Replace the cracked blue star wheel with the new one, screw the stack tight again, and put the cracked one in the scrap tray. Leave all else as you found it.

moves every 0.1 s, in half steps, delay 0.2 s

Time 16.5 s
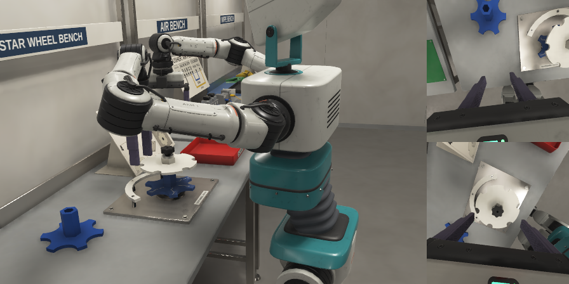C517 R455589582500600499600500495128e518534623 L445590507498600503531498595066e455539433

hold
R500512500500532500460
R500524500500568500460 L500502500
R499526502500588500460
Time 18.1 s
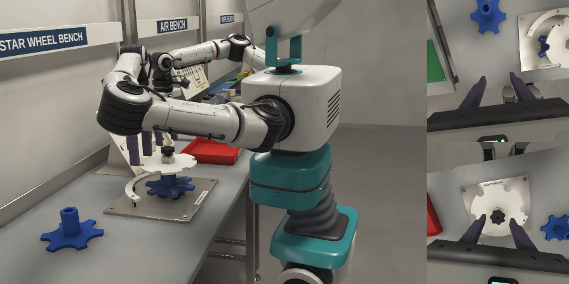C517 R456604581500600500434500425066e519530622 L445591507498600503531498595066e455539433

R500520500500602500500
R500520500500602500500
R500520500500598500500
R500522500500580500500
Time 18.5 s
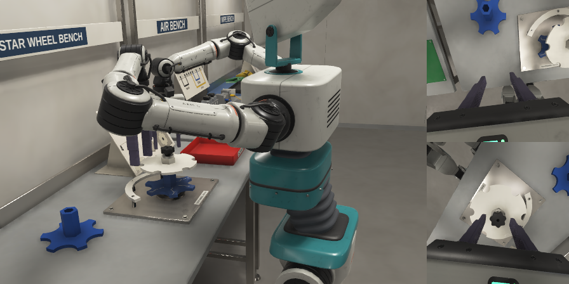C517 R456608580500600500400500492066e519528620 L445591507498600503531498595066e455539433

R502526501500554500500
R501518503500528500500
hold
R500500500
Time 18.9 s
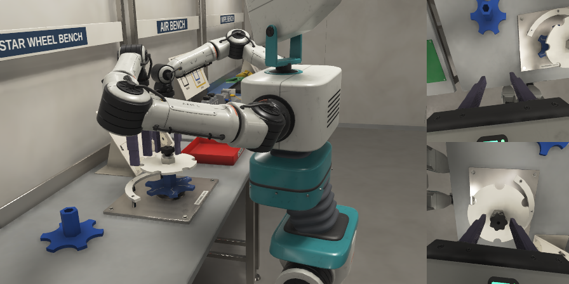C517 R456613580500600500410500543066e518527619 L445591507498600503531498595066e455539433

hold
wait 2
R497498501500500500467
hold
hold
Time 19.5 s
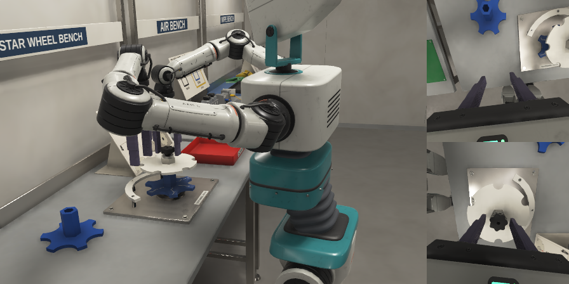C517 R455614580500600500410500544066e518527619 L445591507498600503531498595066e455539433

hold
hold
hold
R500500500500492500500
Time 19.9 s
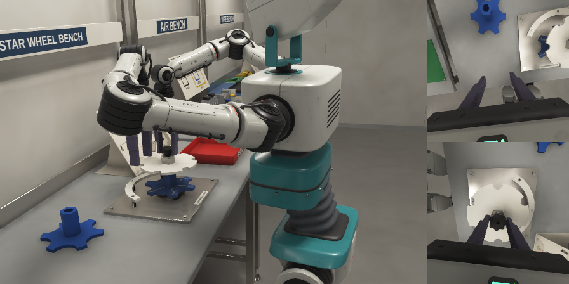C517 R455613581500600500410500545047e518527619 L445591507498600503531498595066e455539433

R500500500500454500500
R500500500500412500500
R499500502500390500500e497516507
R499500502500386500500
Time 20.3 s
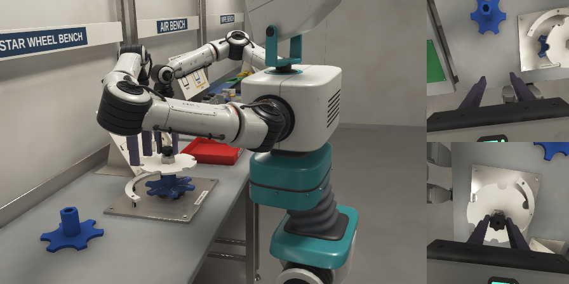C517 R455613581500600500403500523046e518528619 L445591507498600503531498595066e455539433

R500500500500388500500
R500500500500390500500 L500500500
R500500500500390500500
R500500500500388500500
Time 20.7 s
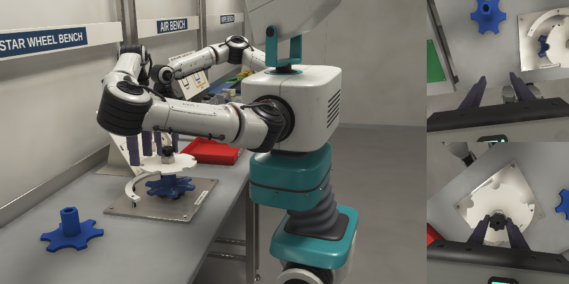C517 R456613581500600500418500443046e517532621 L445591507498600503531498595066e455539433

R500500500500388500500
R500500500500390500500
R499500502500390500500e499510504
R499500502500388500500e499508504
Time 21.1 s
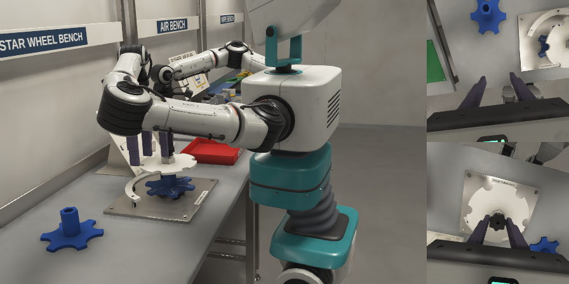C517 R456613582500600500487500401046e517537623 L445591507498600503531498595066e455539433

R499500502500388500500e500512504
R499498502500388500500e500514504
R499498502500390500500e499514504
R499500502500390500500e499512504
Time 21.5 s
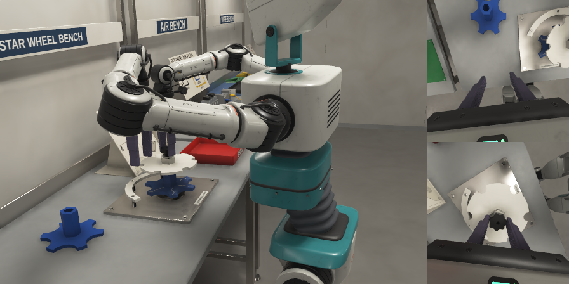C517 R456613583500600500565500424046e517539624 L445591506498600503531498595066e455539433

R499500502500388500500
R499500502500388500500
R499500502500390500500
R499498502500390500500
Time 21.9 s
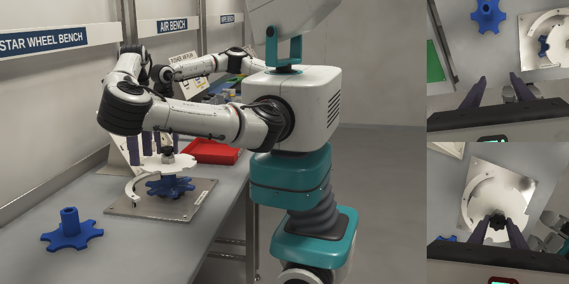C517 R455613583500600500600500498046e516542625 L445591506498600503531498595066e455539433

R499498502500388500500
R497498501500388500500
R497498501500388500500e496504499
R497500501500390500500e496502499
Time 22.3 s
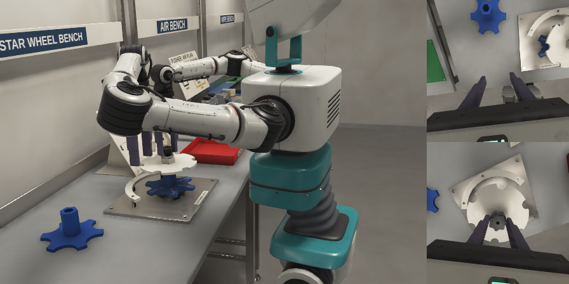C517 R454613582500600500569500573046e516546626 L445591507498600503531498595066e455539433

R497500501500390500500
R497500501500396500514
R498500499500434500510
hold
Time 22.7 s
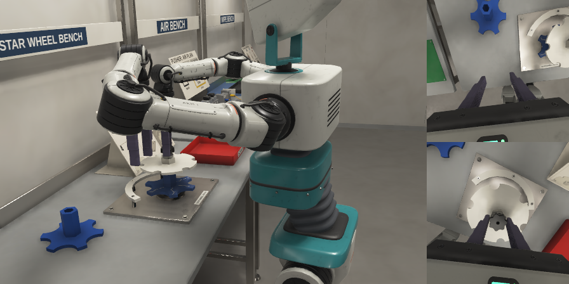C517 R454613581500600500493500600046e516547626 L445591507498600503531498595066e455539433

R498500499500496500500
hold
hold
hold
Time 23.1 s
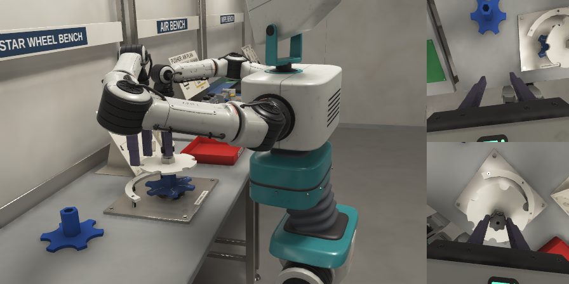C517 R454613581500600500474500596046e516548626 L445591507498600503531498595066e455539433

hold
R500500500500508500500
R500500500500548500500
R500500500500588500500
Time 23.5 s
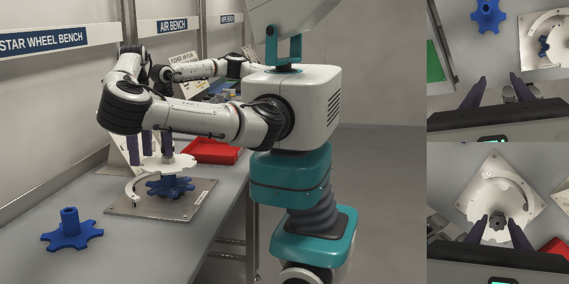C517 R454613581500600500474500597056e516548626 L445591507498600503531498595066e455539433

R500500500500608500500
R500500500500610500500e501486496
R500500500500610500500e501484496
R500500500500612500500e501488498
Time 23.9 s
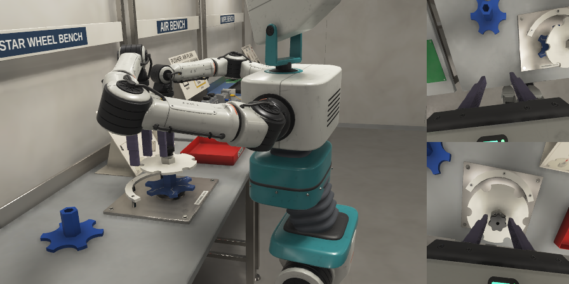C517 R454613582500600500538500592056e516547626 L445591507498600503531498595066e455539433

R500498500500612500500e501490498
R500500500500612500500e503490499
R500500500500610500500e503488499
R500500500500610500500e503488499
